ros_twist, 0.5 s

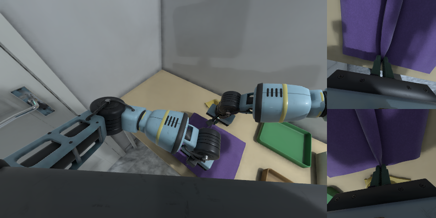R 507 -259 43, 20 -9 -98, 60 80 5, 4. L 303 -110 43, 3 3 -100, -60 -80 -4, 7. Base. Head 3 52. Camera 172 4 563, 62 3 -78, 5 -100 0

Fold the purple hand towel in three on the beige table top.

right_twist: {linear: {x: 0.054, y: 0.074, z: 0.113}, angular: {x: 0.01, y: 0.00, z: 0.02}}
right_gripper: {position: 0.000}
left_twist: {linear: {x: 0.055, y: 0.071, z: 0.109}, angular: {x: 0.01, y: 0.00, z: 0.00}}
left_gripper: {position: 0.004}
cmd_vel: {linear: {x: 0.000, y: 0.000}, angular: {z: 0.000}}
head: {pan: 0.00, tilt: 0.00}
